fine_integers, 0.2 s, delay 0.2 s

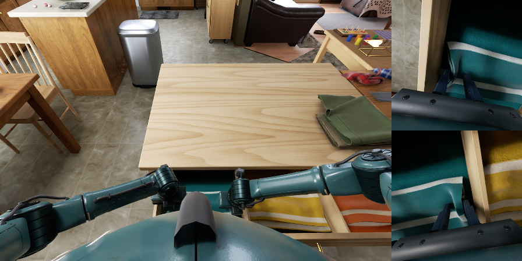R 374 -133 704, 18 0 -98, 1 -100 0, 33. L 371 88 713, 3 0 -100, 1 -100 0, 33. Base. Head 0 48. Camera 108 0 1421, 67 0 -74, 0 -100 0
37364,-13283,70423,-31282,-191,-2815,3268,37095,8820,71321,-31407,-184,-540,3291,0,0,0,8,8372

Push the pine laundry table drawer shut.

37329,-13644,73446,-31273,-188,-2807,3268,37104,9281,74020,-31405,-194,-540,3290,8,6,3,19,8365
